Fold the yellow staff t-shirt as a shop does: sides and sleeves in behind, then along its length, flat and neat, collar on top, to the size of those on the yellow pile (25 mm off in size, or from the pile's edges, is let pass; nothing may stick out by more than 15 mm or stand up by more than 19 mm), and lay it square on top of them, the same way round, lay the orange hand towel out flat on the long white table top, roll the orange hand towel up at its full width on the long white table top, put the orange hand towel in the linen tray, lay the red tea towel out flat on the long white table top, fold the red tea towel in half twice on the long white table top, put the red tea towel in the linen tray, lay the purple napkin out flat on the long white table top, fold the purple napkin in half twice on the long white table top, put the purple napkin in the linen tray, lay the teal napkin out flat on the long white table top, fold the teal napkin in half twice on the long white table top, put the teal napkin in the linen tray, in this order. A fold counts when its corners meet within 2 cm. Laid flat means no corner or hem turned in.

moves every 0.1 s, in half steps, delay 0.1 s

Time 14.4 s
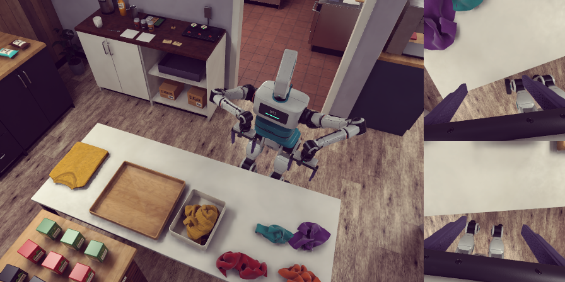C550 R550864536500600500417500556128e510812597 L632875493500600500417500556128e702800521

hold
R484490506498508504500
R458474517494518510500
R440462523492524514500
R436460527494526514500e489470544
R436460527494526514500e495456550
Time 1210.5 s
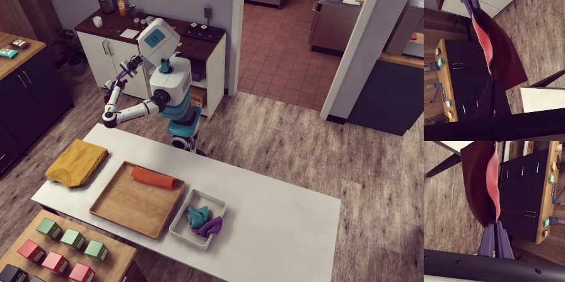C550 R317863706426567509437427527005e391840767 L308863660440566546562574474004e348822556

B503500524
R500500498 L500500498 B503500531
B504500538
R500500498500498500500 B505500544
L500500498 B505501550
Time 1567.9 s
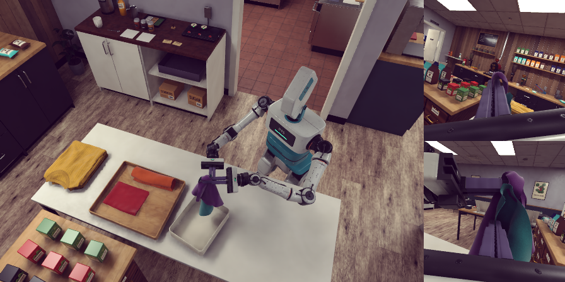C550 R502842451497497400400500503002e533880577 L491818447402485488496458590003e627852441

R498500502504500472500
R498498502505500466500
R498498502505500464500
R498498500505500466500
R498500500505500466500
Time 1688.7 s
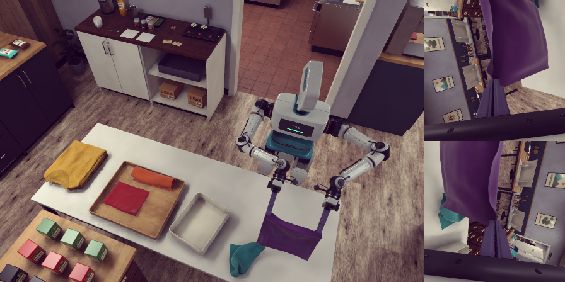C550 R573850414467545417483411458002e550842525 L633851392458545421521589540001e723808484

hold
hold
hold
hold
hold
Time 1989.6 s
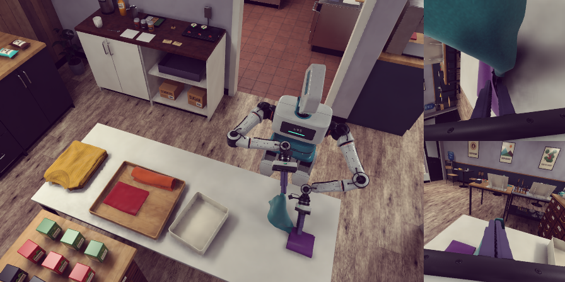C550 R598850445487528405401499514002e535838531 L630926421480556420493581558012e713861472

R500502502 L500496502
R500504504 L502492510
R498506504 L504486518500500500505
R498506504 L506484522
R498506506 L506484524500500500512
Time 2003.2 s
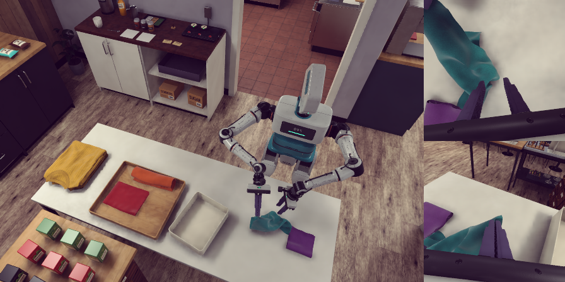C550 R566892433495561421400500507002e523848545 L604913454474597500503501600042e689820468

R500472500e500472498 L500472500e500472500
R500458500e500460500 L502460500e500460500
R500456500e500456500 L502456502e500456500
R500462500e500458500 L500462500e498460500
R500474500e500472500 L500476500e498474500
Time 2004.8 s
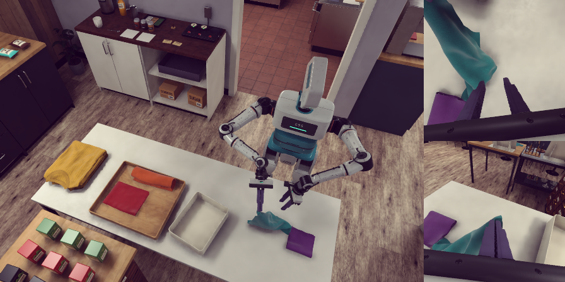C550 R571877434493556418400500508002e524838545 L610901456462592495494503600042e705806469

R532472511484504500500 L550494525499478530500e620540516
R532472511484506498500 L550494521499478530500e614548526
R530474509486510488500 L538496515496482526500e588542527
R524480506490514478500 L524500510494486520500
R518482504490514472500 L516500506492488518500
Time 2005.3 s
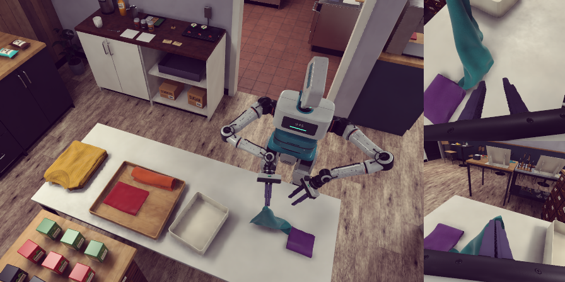C550 R579869437489545411401507515002e527841542 L622899462441579483474501597039e732817475

R520484506488514470500 L518500508490488516500
R522482506488516470500 L518498508490488518503
R522482506488516470500 L518498506492488518500
R522482506488516470500 L520498506492488518500
R520482506488516470500e518522488 L518498508490488518500
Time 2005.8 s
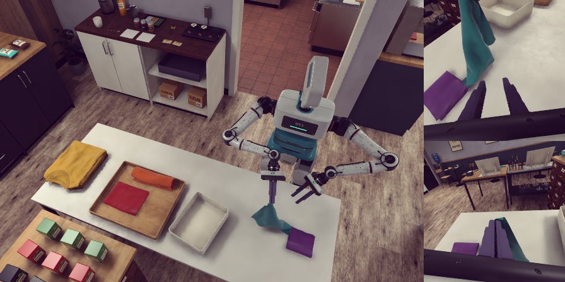C550 R585864438488538408411536527002e531849541 L627899464432567470463503593042e745830483

R520482506490514472500 L520498508490486518496
R520482506490514472500 L520498506490486518500
R520482506488516470500 L520498506490488520500
R520482506488516470500 L522498506490488518506
R520482506488516470500 L522498508490488518500
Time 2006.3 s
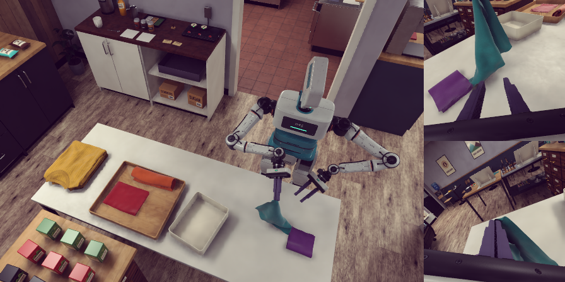C550 R591859440485532407429562533002e537856538 L633899466426551456451503587038e754839493

R520482506488516470500e530520488 L520498508490488518500
R518484506490516472500 L520498508492488518500
R518484506490514472500 L518496506492488518500
R518486504490514470500 L510498504492490514500
R518488502489514468500 L502498502492494510500
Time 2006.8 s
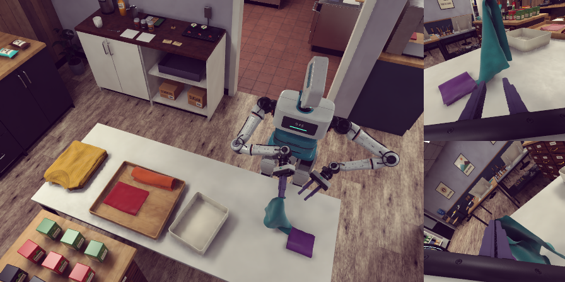C550 R596854441479527406455582534002e546862534 L638899468425535444441500580038e757844498

R516488500489514466500 L500500500494496506500
R516488502489514466500e532518491 L500500500494496506500
R516488502489512468500 L500500500494496506500
R516488502489512468500 L500500500496496506500
R518488502489512466500 L500500500496496506500
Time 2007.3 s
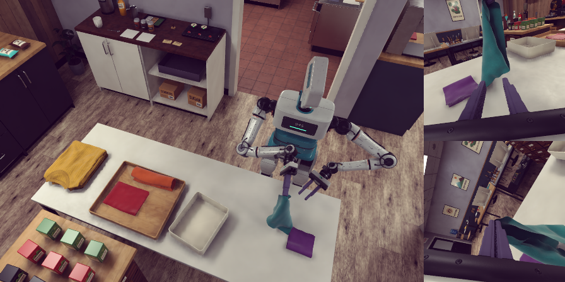C550 R600851442476525406487595529002e556868532 L638898468425526439437501578038e756848498

R516488502492512470500 L500500500496496506500
R510494502496508482500 L500500500
L500500500498498502500
hold
hold
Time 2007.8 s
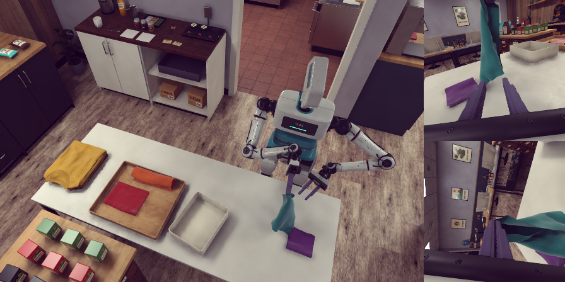C550 R603849442473525407506597524002e562871532 L638898468426522437435500576038e755850498

hold
hold
hold
hold
hold
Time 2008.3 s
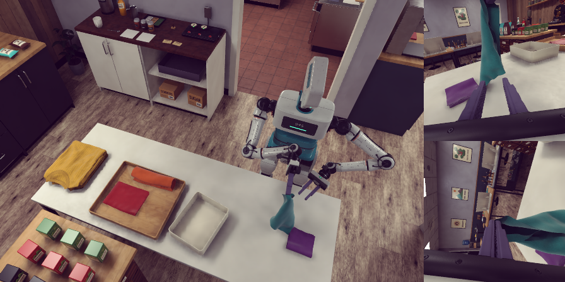C550 R603849442474525407506597524002e561871532 L638899468426522437435500576038e755850498

hold
hold
hold
hold
hold
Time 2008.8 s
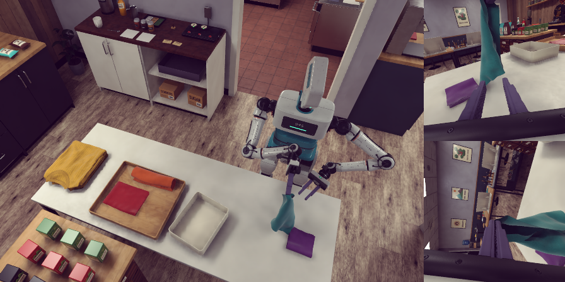C550 R603849442474525407506597524002e561871532 L638899468426522437435500576038e755850498

hold
hold
hold
hold
hold
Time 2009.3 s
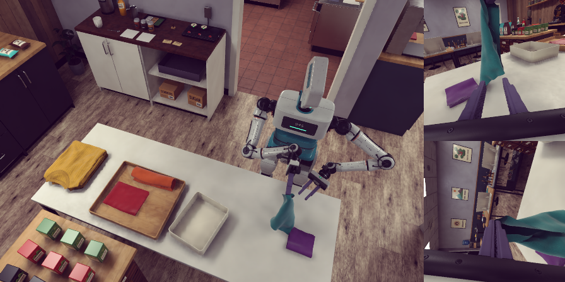C550 R603849442474525407506597524002e561871532 L638899468426522437435500576038e755850498

hold
hold
hold
hold
hold
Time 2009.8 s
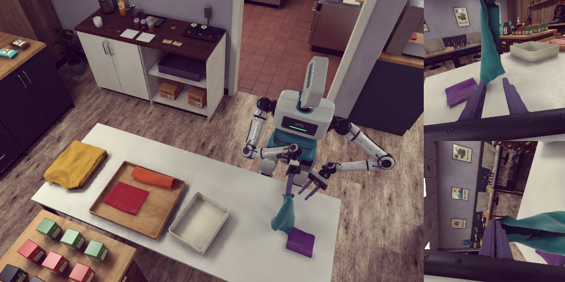C550 R603849442474525407506597524002e561871532 L638899468426522437435500576038e755850498

hold
hold
hold
hold
hold
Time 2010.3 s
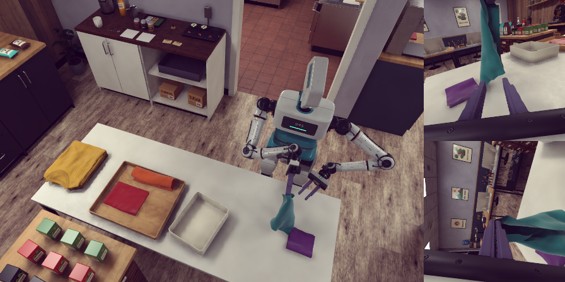C550 R603849442474525407506597524002e561871532 L638899468426522437435500576038e755850498

hold
hold
hold
hold
hold
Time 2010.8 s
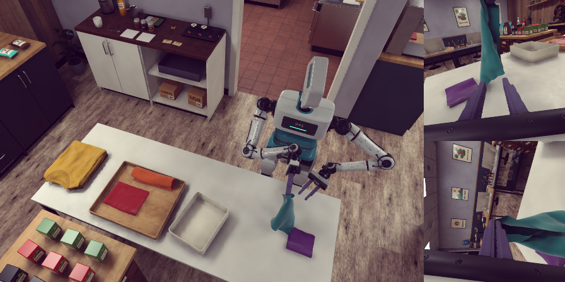C550 R603849442474525407506597524002e561871532 L638899468426522437435500576038e755850498

hold
hold
hold
hold
hold
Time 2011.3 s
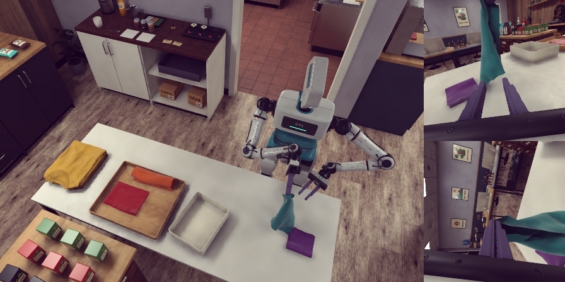C550 R603849442474525407506597524002e561871532 L638899468426522437435500576038e755850498

hold
hold
hold
hold
hold
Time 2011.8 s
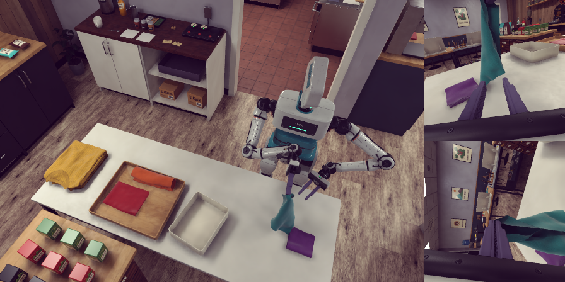C550 R603849442474525407506597524002e561871532 L638899468426522437435500576038e755850498

hold
hold
hold
hold
hold
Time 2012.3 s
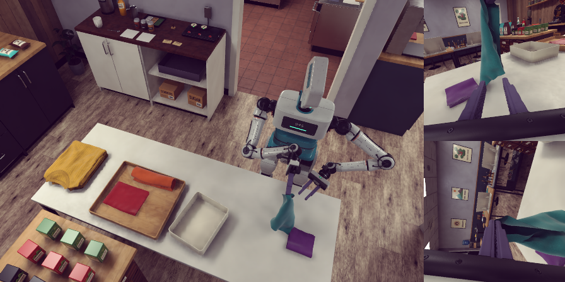C550 R603849442474525407506597524002e561871532 L638899468426522437435500576038e755850498

hold
hold
hold
hold
hold
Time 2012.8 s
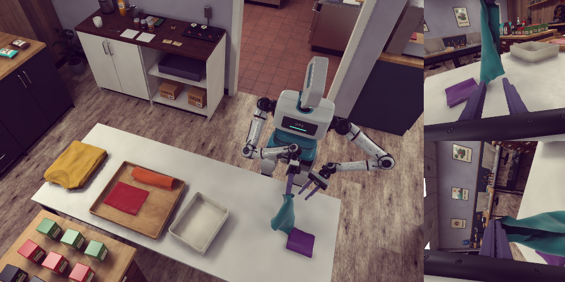C550 R603849442474525407506597524002e561871532 L638899468426522437435500576038e755850498

hold
hold
hold
hold
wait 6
L486500496494490494500
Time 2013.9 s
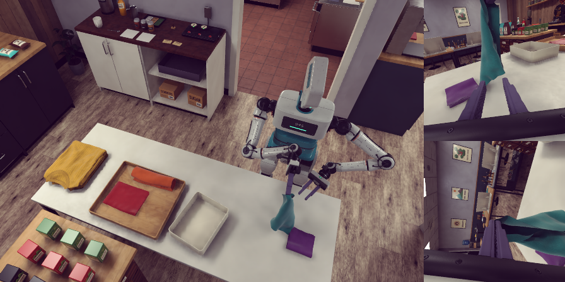C550 R603849442474525407506597524002e561871532 L638899468426522437435500576038e755850498

L472504494488478488504e441558469
L468506497488474484500e423574467
Re496496498 L470506497488474484500e418578477
L470506497488474486497e412578487
L470506497486474486500e406574496
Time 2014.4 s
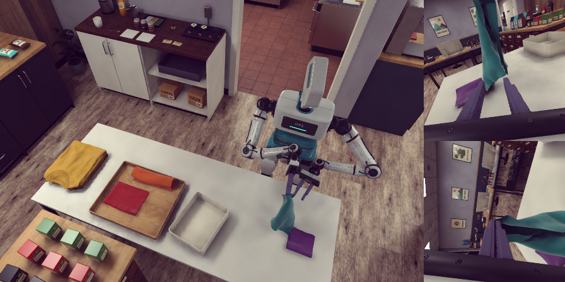C550 R603849442473525407506597524002e561870532 L630900467445522419421518559042e735869492

L470504499486474486500e404568504
L470502501486474486500e404560510
L470502499488474486500
L470502499488474486500e410552529
L470502501488474486500e417552543
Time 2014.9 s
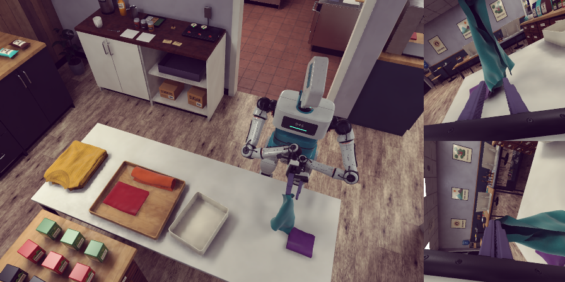C550 R603849442473525407506597524002e561870532 L621901467470516406413535534040e710885495

L474504500488476486505e427544547
L484504490492484492500e459524533
L492502480e492510514
L496502476e506504504
L496504474500502500505e508502502
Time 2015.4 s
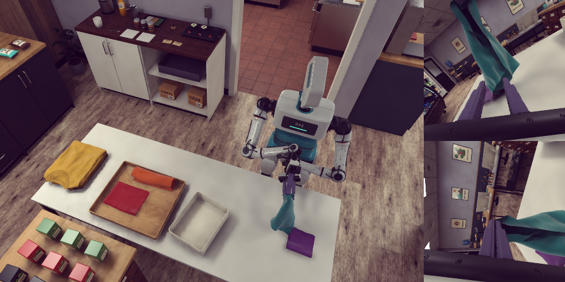C550 R603849442474525407506597524002e561870532 L617902463482511402412542521045e700891503

L494504476500502500497
L494502478
L496500486
hold
hold
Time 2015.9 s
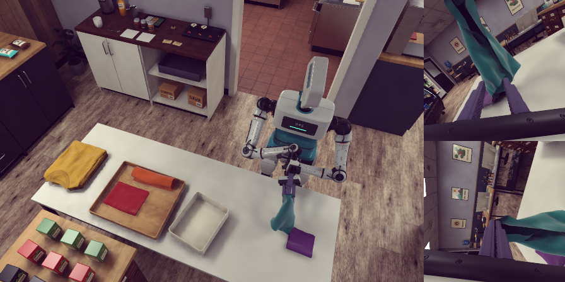C550 R603849442474525407506597524002e561870532 L616903459482511402412542522042e701891502

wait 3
R502500500 L504498506
R504500500 L508496512
R506502500 L508496514
R506502498 L506496514
R506502498 L506494514
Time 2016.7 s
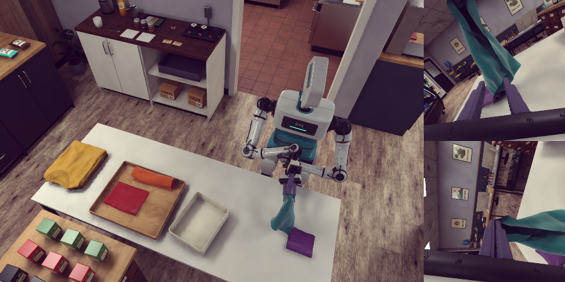C550 R604849442474525407506597524002e562870531 L617902461482512402412542522042e702891503

L506494514
R506500500 L506494514
R506502500 L510494512e512506514
L524494502500508500500e548498511
L538492493500518500500e582480493
